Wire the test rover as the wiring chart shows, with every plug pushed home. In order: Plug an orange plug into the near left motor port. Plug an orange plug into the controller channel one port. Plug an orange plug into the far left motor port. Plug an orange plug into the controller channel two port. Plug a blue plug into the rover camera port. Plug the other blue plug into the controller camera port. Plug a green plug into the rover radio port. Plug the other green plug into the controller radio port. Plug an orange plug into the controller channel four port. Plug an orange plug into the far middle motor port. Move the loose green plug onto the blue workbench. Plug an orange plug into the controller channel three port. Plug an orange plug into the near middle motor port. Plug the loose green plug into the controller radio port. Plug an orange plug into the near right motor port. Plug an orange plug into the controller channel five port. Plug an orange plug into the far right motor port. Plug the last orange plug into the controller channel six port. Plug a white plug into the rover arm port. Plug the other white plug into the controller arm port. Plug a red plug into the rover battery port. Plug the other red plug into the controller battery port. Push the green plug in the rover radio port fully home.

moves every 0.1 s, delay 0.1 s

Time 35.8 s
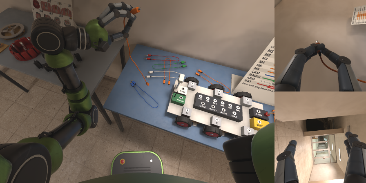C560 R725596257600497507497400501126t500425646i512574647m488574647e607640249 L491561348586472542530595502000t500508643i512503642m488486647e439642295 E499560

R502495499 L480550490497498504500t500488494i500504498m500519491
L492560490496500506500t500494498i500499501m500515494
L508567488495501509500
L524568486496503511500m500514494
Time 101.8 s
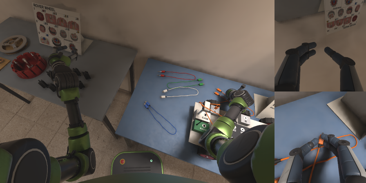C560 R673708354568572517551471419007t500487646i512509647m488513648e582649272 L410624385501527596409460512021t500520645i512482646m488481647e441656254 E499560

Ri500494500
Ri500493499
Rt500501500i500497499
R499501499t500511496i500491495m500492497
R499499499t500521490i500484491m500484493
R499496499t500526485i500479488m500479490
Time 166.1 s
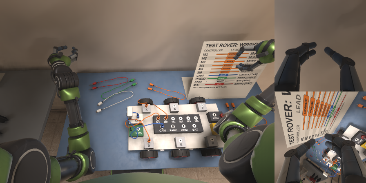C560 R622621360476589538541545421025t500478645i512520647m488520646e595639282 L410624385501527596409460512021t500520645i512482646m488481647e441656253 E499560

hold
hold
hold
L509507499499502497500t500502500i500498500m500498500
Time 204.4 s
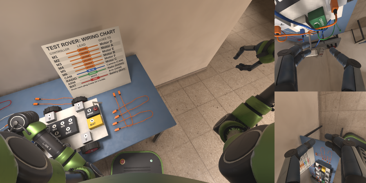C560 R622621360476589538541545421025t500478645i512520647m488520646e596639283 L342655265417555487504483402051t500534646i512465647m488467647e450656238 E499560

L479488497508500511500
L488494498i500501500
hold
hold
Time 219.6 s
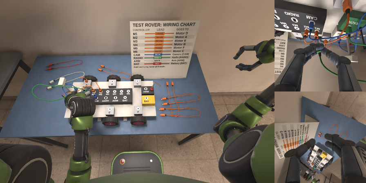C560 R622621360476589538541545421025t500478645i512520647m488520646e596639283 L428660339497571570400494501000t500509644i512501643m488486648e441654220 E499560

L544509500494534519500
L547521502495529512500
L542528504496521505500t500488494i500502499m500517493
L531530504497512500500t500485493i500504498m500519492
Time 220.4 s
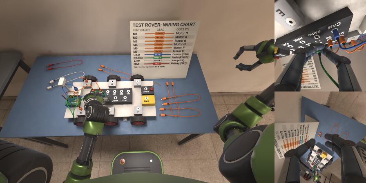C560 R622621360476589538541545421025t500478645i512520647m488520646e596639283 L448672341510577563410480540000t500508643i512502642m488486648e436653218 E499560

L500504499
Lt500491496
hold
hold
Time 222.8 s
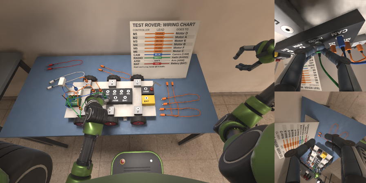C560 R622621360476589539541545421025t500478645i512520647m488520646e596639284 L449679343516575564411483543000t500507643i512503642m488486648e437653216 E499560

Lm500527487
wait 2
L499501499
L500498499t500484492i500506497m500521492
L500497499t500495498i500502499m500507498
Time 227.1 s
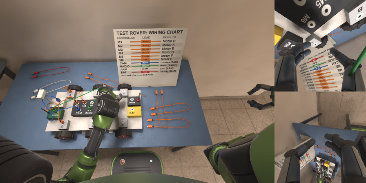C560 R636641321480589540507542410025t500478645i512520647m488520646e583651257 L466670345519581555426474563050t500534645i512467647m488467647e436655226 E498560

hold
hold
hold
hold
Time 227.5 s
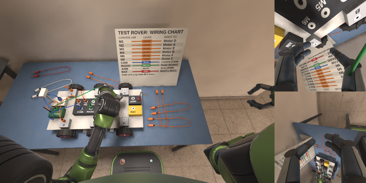C560 R637641322481589540507542410025t500478645i512520647m488520646e585651259 L467670347518581555427474563050t500534645i512467647m488467647e438656229 E499560

hold
Lt500499501
hold
hold
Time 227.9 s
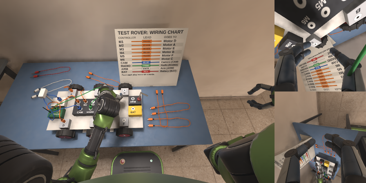C560 R637641322481589541507542410025t500478645i512520647m488520646e585651259 L467670347519581555427474563050t500534646i512467647m488467647e438656229 E499560

Lt500499500
L501499499500500500500
hold
L504490499t500500499
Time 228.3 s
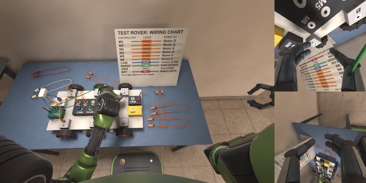C560 R637641322481589540507542410025t500478645i512520647m488520646e585651258 L467670347519581555427474563050t500534646i512467647m488467647e437656229 E499560

L509476501499501503500
L516456504498502504500
L524439506497503506500
L532428506494504509500
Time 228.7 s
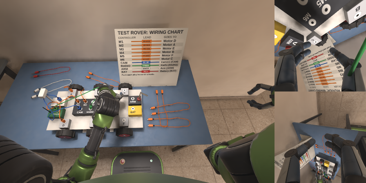C560 R637641322481589540507542410025t500478645i512520647m488520646e585651259 L470663347520581556427475563050t500534645i512467647m488467647e440656235 E499560

L539425504493506510500
L546429502490509513500
L552438499486512516500
L554455496482516520500
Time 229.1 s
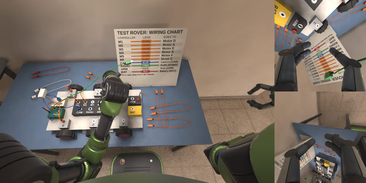C560 R636641322481589540507542410025t500478645i512520647m488520646e584651258 L479643348515585550433472568050t500534645i512467647m488467647e448656253 E499560

L554475493478519524500
L551492490477521526500
L547503489476522527500
L542508487476522527500
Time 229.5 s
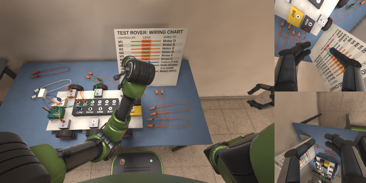C560 R636641322481589540507542410025t500478645i512520647m488520646e584651258 L498633346497597525458476587050t500534645i512467647m488467647e471647275 E499560

L538512487476522527500
L536520485477521527500
L536531483477521527500
L535545481478520526500
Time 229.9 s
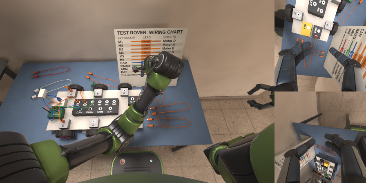C560 R636641322481589540507542410025t500478645i512520647m488520646e584651258 L510638342470595503486492599050t500534645i512467647m488467647e482641278 E499560

L534559480479519524500
L531571480482517521500
L528580481484515517500
L524583483487512514500
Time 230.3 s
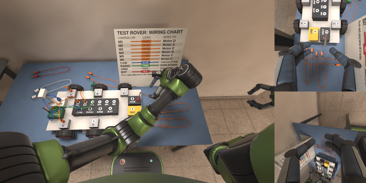C560 R636641322481589540507542410025t500478645i512520647m488520646e584651258 L520653336446584492504512599050t500534645i512467647m488467647e486640276 E499560

L521584485489510511500
L516577488492507508500
L512567490495505504500
L507550493
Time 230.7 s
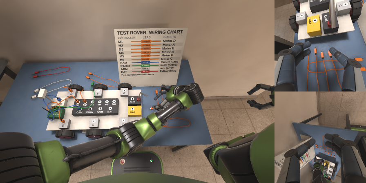C560 R636641322481589540507542410025t500478645i512520647m488520646e584651258 L527680331432573489513527595050t500534645i512467647m488467647e490639274 E499560

L504535494
L502520496
hold
L500504499
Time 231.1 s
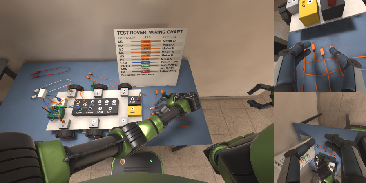C560 R636641322481589540507542410025t500478645i512520647m488520646e584651258 L529693329431571488514529595050t500534645i512467647m488467647e492637274 E499560

hold
L499500499
hold
hold
hold
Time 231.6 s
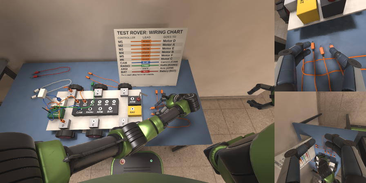C560 R636641322481589540507542410025t500478645i512520647m488520646e584651258 L529695329431572489515529595050t500534645i512467647m488467647e492637274 E499560

hold
hold
L499498499
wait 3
L498506498t500495500i500505500m500505500
L497513497t500488500i500512500m500512500
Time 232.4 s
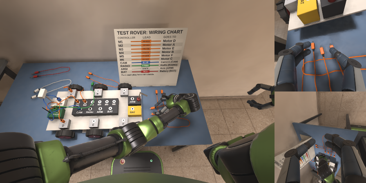C560 R636641322481589540507542410025t500478645i512520647m488520646e584651258 L529694329432572489515529595050t500534645i512467647m488467647e492637274 E499560

L497521497i500512500m500512500
L498525497501501500500t500498500i500503500m500502500
L499525498t500489497i500509498m500509498
L499523498t500497499i500503499m500503499
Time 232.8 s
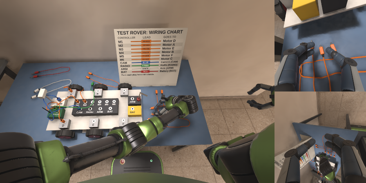C560 R636641322481589540507542410025t500478645i512520647m488520646e584651258 L529700329431572489515529595029t500524645i512477647m488477647e492637274 E499560

L499518498t500487496i500511497m500511497
L499514498t500502502i500500501m500500501
Lt500496499i500504499m500503499
L499504499t500505503i500496502m500497502
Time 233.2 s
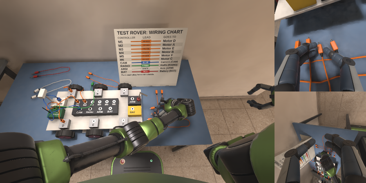C560 R636641322481589540507542410025t500478645i512520647m488520646e584651258 L529707328431572490515528595016t500517644i512483646m488483645e494635275 E499560

L499502499i500497501
hold
Lt500503501
Lt500504501
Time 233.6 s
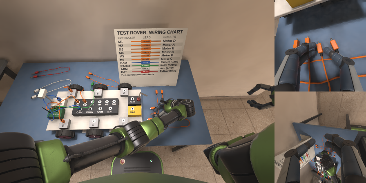C560 R636641322481589540507542410025t500478645i512520647m488520646e584651258 L529708329431572490515528595020t500518645i512481647m488481647e494635275 E499560

Lt500497501i500505500m500505500
hold
Lt500497501i500505500m500505500
Lt500495500i500505500m500506500
Lt500495500i500505500m500505500
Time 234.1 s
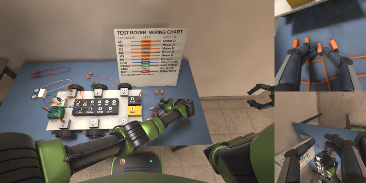C560 R636641322480589540507542410025t500478645i512520647m488520646e584651258 L529708329431572490515528595012t500514645i512485647m488486647e494635275 E499560

Lt500497500i500505500m500503500
Lt500501500i500505500m500501499
Li500505500
Li500506500m500501499
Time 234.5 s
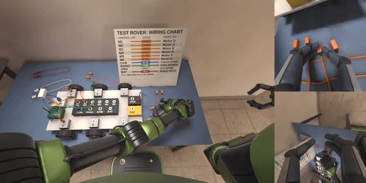C560 R636641322481589540507542410025t500478645i512520647m488520646e584651258 L529708328431572490515528595007t500512646i512490647m488486648e494635275 E499560

Lt500493497i500504498m500506498
Lt500482492i500510494m500514495
L499499499t500474486i500517490m500520491
L499497499t500474485i500517490m500523489
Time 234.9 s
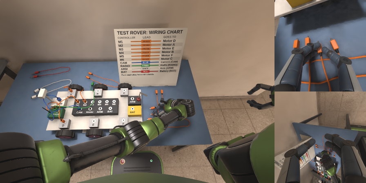C560 R636641322481589540507542410025t500478645i512520647m488520646e584651258 L529708328431572490515528595002t500510644i512495645m488487647e494635275 E499560

L499494498t500477486i500511495m500525488
L499489498t500486493i500506498m500523490
L499483498t500492497i500501500m500519492
L499478499t500495499i500499501m500517493
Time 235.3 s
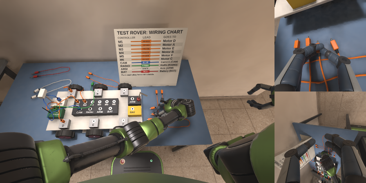C560 R636641322480589540507542410025t500478645i512520647m488520646e584651258 L529706328431572490515528595000t500507643i512501642m488485648e493636274 E499560

L499476499m500516493
L499479499
L499486499
hold
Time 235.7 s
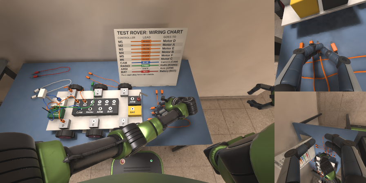C560 R636641322480589540507542410025t500478645i512520647m488520646e584651258 L529699328431572490515528595000t500509644i512500643m488486647e491638273 E499560

hold
hold
L499486498507502501500
L499472498514504500500
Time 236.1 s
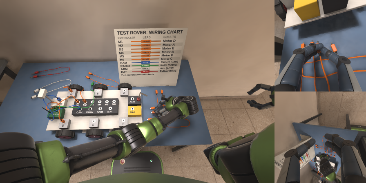C560 R636641322480589540507542410025t500478645i512520647m488520646e584651258 L529698328431572490515528595000t500509644i512500643m488486647e491638273 E499560

L497453499520502496500
L495439500521498490500t500491496i500502499m500516494
L492428501522494484500t500488494i500504498m500518492
L491422501523493479500t500486493i500506497m500520491
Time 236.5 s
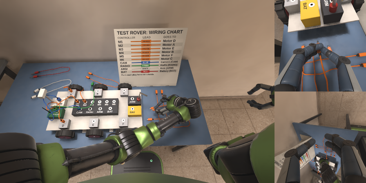C560 R636641322480589540507542410025t500478645i512520647m488520646e584651258 L529684329436576506517507598000t500509644i512500643m488486647e484644266 E499560

L490419502524494476500t500484491i500507496m500522489
L490418503525495474500t500482490i500508495m500525488
L488417504525496473500t500480489i500509495m500527487
L487417505524497472500
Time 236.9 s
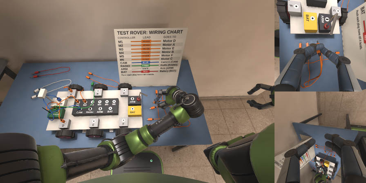C560 R636641322480589540507542410025t500478645i512520647m488520646e584651258 L527659330458587524509478597000t500507643i512502642m488486647e478648262 E499560

L486417505522497472500
L487418506520498472500
L487419507518498472500
L487419509517498473500
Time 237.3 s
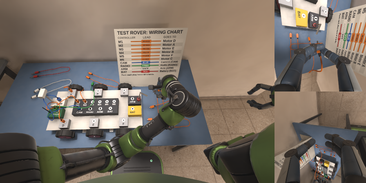C560 R636641322480589540507542410025t500478645i512520647m488520646e584651258 L524632333485588544495455589000t500507643i512502642m488486647e477649262 E499560

L488419510514498474500
L489418510512498475500
L492417509509499477500t500483491i500507496m500526487
L495418507508500478500t500489495i500502499m500521490
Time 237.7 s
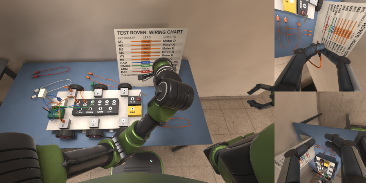C560 R636641322480589540507542410025t500478645i512520647m488520646e584651258 L521606336509581557479445581000t500507643i512502642m488486647e484644269 E499560

L497417504506501481500t500495498i500498501m500517493
L498417501505501484500
L498415499504500487500t500494498
L498415498503500489500m500516493
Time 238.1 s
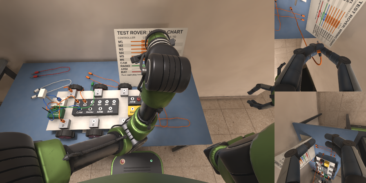C560 R636641322481589540507542410025t500478645i512520647m488520646e584651258 L521579338526574562468446578000t500509644i512500643m488486647e498629281 E499560

L498414500502499492500
L497414502502498495500
L493413505501496497500
L488413508501494498500
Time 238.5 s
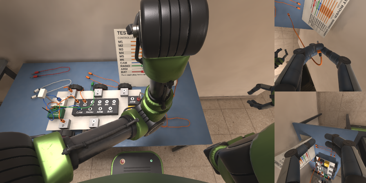C560 R636641322481589540507542410025t500478645i512520647m488520646e584651258 L520552339531570564462447576000t500510645i512500643m488487647e512604292 E499560

L482412514501492499500
L477411519501490499500
L473411524500488498500
L470411528500487497500
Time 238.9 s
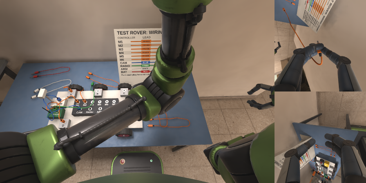C560 R636641322481589540507542410025t500478645i512520647m488520646e583651258 L516527343527570567456447573000t500510645i512500643m488487647e516583299 E499560

L466414532501486495500t500491496i500501500m500516493
L462416536502485493500t500488495i500503499m500518492
L457421540503484492500t500485493i500505497m500520490
L453427545503483491500t500483492i500506497m500523489
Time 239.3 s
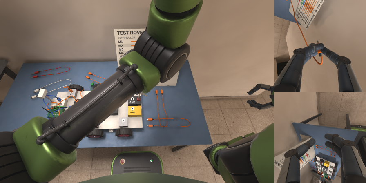C560 R636641322480589540507542410025t500478645i512520647m488520646e584651258 L507499354519569570443450565000t500509645i512501643m488487647e511555308 E499560

L448441552502482492500t500481491i500508496m500525488
L444456559502481492500t500479489i500509495m500527486
L441474564501480493500
L439487567502479493500
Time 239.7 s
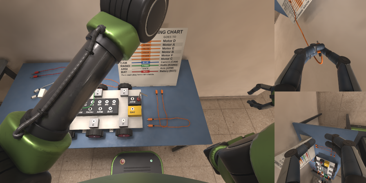C560 R636641322480589541507542410025t500478645i512520647m488520646e584651258 L491479370511567573428455552000t500508644i512503642m488486647e495535317 E499560

L438497566503480492500
L438503564505481492500
L441513560506482492500
L446524556505483492500
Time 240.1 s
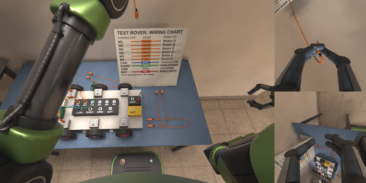C560 R636641321480589540507542410025t500478645i512520647m488520646e584651258 L469476394498565576413461531000t500508644i512503642m488486647e475529325 E499560

L453540552503483492500
L458555548501483493500t500482491i500506497m500526487
L463568542500483494500t500488495i500502499m500522490
L467578536499484495500t500494498i500498501m500517493
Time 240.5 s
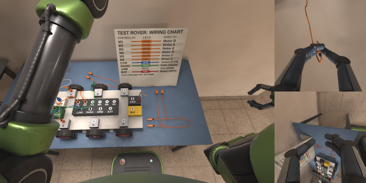C560 R636641321481589540507542410025t500478645i512520647m488520646e584651258 L456486409490563577407468515000t500508644i512503642m488486647e468535330 E499560

L472584529499485495500
L476586524499486496500
L480587518499488497500t500492497
L484587513499490498500
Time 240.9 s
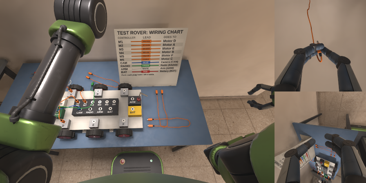C560 R636641321480589540507542410025t500478645i512520647m488520646e584651257 L446515421480565574404473497000t500510645i512501643m488487647e463559335 E499560

L489587507499492499500
L493587503
L496587499
L498586495499500499500
